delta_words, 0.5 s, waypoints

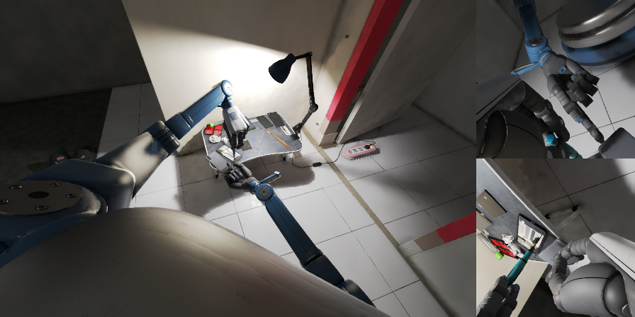R -44 751 624, -62 -38 69, -25 93 28, 0, tips 46 111 135, 41 156 173, 7 57 91, -14 54 83, -31 53 78. L -26 730 713, 1 100 -5, -52 5 85, 4, tips 22 -55 176, 33 -78 178, 9 -82 178, -14 -61 79, -32 -60 72. Camera 1115, 0 76 65, 100 0 0

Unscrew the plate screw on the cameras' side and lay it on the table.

R right 0t500501500i500500500m500500500r500500500l500500500 L left 1 down 3 near 1 ccw 20 close 4t501487496i498506498m500509496r500500500l501500500
